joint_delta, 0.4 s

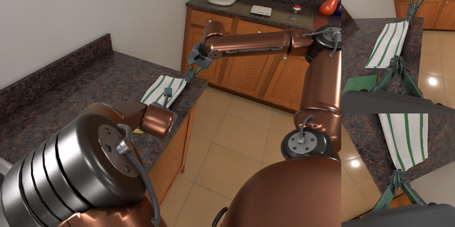R joints 58 114 -54 114 91 -64 -66, 555 -613 951, 34 -16 -93, 94 5 34, 2. L joints 135 16 -119 85 -58 0 -9, 545 -345 952, 30 -74 -60, -93 -10 -34, 2. Torso joints 274. Camera 282 189 1511, 29 -66 -69, -89 -45 5

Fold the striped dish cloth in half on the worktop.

R493515492513504519501502 L524484474512507475520498
